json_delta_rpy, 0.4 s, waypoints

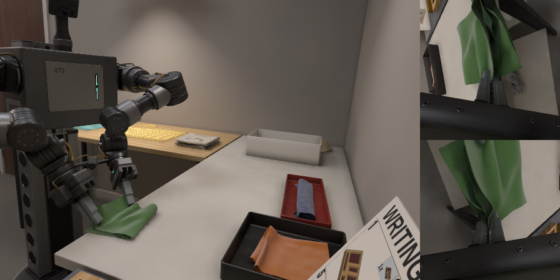R 531 -207 799, 56 23 -79, 78 17 60, 4. L 516 -85 798, 70 -27 -67, -63 23 -75, 3. Base. Camera 1117 -580 1161, -55 81 -22, 82 57 5

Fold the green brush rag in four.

{"right": {"position": {"x": 9.8, "y": 2.1, "z": -5.0}, "rotation": {"roll": -2.2, "pitch": 2.2, "yaw": -1.4}, "grip": 0.00}, "left": {"position": {"x": 0.2, "y": 1.4, "z": -7.0}, "rotation": {"roll": 0.8, "pitch": 0.9, "yaw": 0.1}}}
